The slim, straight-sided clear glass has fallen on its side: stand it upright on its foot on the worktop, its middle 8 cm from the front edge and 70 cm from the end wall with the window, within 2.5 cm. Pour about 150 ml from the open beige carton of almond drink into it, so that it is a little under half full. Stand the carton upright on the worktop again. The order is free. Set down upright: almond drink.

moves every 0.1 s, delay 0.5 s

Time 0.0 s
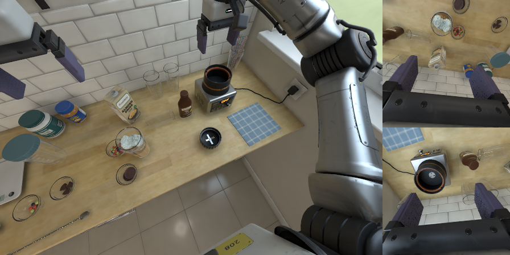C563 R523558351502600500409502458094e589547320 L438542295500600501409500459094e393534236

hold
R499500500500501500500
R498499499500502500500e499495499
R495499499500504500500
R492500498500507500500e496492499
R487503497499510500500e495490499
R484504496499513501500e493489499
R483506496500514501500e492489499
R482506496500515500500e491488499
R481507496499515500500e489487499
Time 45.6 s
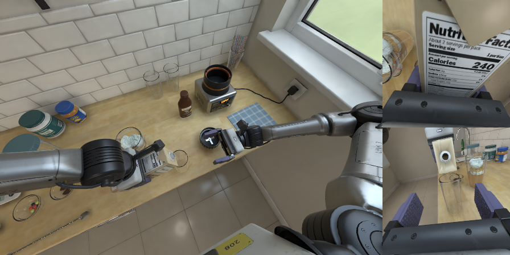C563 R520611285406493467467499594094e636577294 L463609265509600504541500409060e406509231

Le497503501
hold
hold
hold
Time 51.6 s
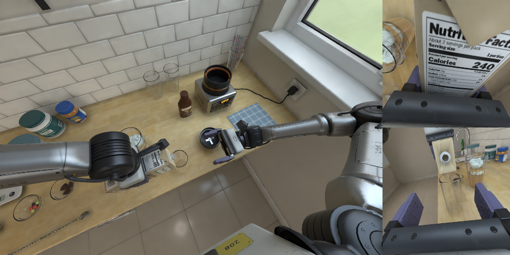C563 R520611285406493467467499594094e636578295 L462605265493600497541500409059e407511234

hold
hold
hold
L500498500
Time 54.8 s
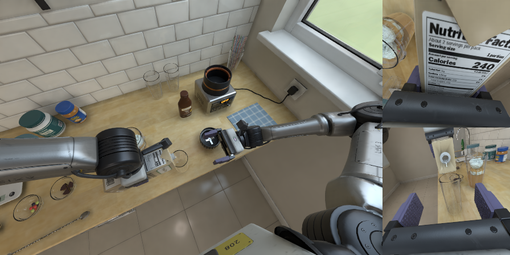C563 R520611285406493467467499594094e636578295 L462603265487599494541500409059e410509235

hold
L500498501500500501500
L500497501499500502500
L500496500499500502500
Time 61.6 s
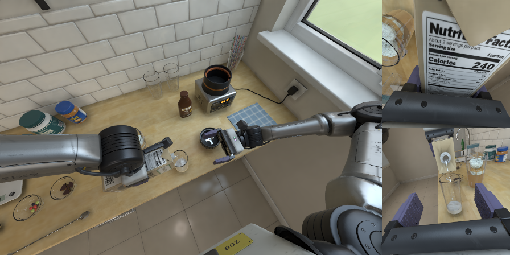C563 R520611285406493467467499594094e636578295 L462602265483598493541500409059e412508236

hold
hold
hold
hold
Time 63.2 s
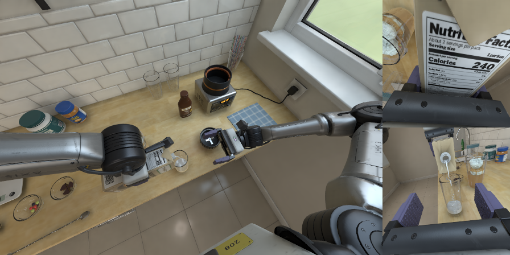C563 R520611285406493467467499594094e636578295 L462602265481598491541500409059e414507237

hold
hold
hold
hold
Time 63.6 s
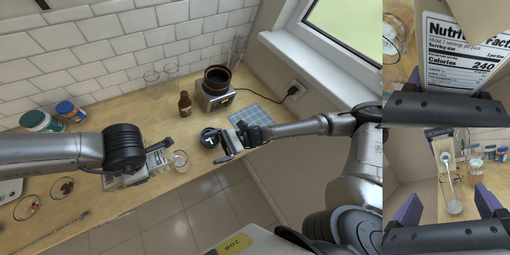C563 R520611285406493467467499594094e636578295 L462601265481598491541500409059e414507236

hold
hold
L500498500500500501500
hold
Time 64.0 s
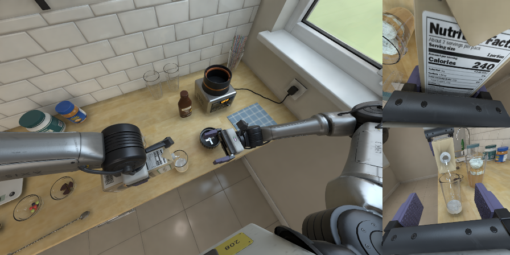C563 R520611285406493467467499594094e636578295 L462601265481598491541500409059e414507236

hold
hold
hold
hold
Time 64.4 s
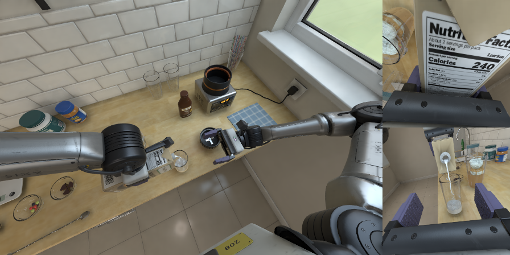C563 R520611285406493467467499594094e636578295 L462601265480598491541500409059e414507237

hold
hold
hold
hold
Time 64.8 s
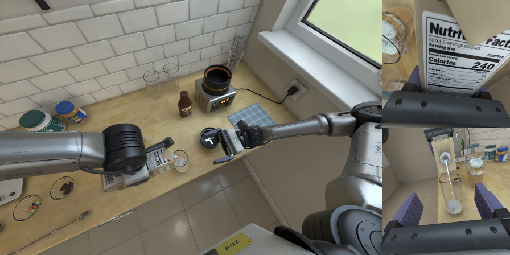C563 R520611285406493467467499594094e636578295 L462601265480598491541500409059e414507237

hold
L499498500499500501500
L499497500
L500497501500500501500
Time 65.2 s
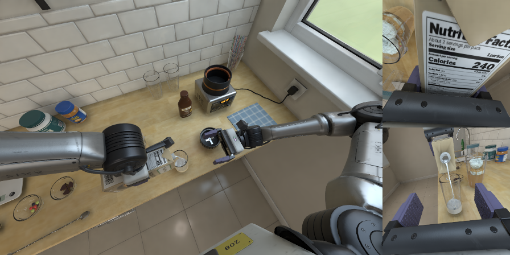C563 R520611285406493467467499594094e636578295 L462601265480598491541500409059e414507237

hold
hold
L500499500
hold
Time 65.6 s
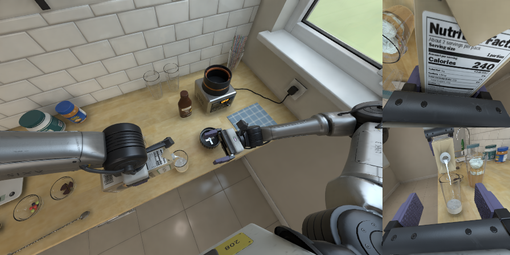C563 R520611285406493467467499594094e636578295 L462601265479597490541500409059e414507237

hold
hold
hold
hold
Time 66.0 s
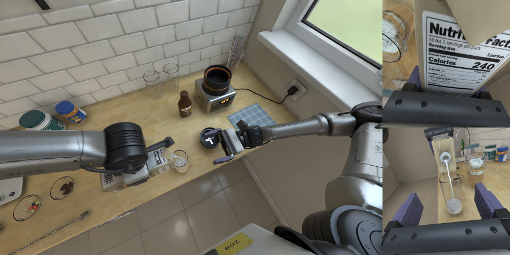C563 R520611285406493467467499594094e636578295 L462601265478597491541500409059e415506237

hold
hold
hold
hold
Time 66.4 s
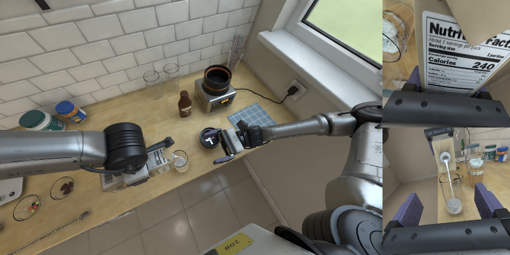C563 R520611285406493467467499594094e636578295 L462601265478597491541500409059e415506237

hold
hold
hold
L501497500499500501500
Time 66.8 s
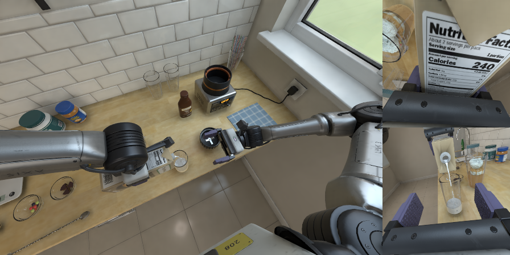C563 R520611285406493467467499594094e636578295 L462601265478597491541500409059e415506237

L501496500e507496499
L501497501500500501500
hold
hold
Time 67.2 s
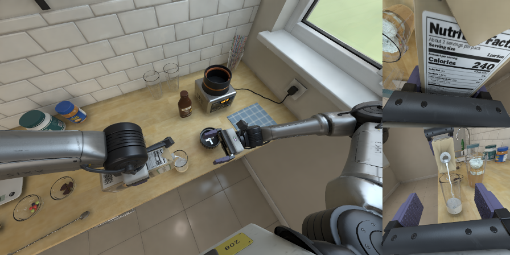C563 R520611285406493467467499594094e636578295 L462601265478597491541500409059e415506237

hold
hold
hold
hold
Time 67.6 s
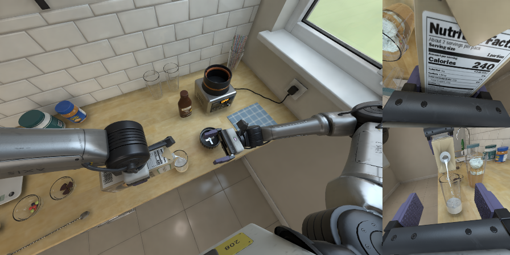C563 R520611285406493467467500594094e636577294 L462600265476597490541500409059e417505237

hold
hold
hold
hold
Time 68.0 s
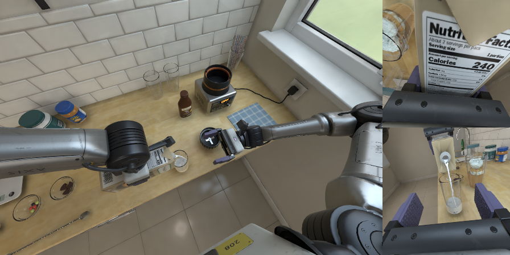C563 R520611285406493467467499594094e636577294 L462600265476597490541500409059e417505237

hold
hold
hold
hold
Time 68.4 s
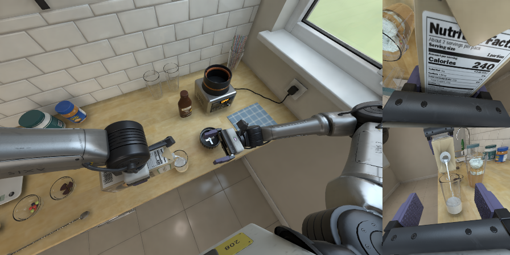C563 R520611285406493467467499594094e636577294 L462600265476597490541500409059e417505237

hold
hold
hold
hold
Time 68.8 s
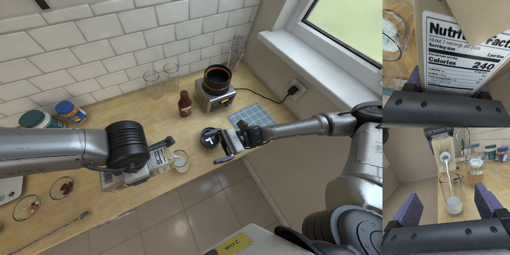C563 R520611285406493467467499594094e636577294 L462600265476597490541500409059e417505237

hold
hold
hold
hold
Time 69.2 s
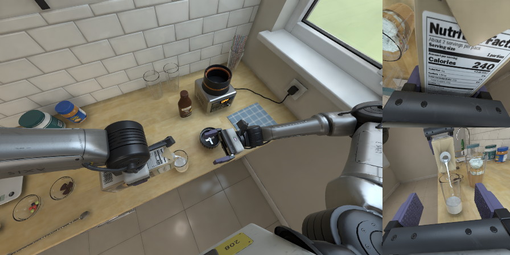C563 R520611285406493467467499594094e636577294 L462600265476597490541500409059e417505237

hold
hold
hold
hold
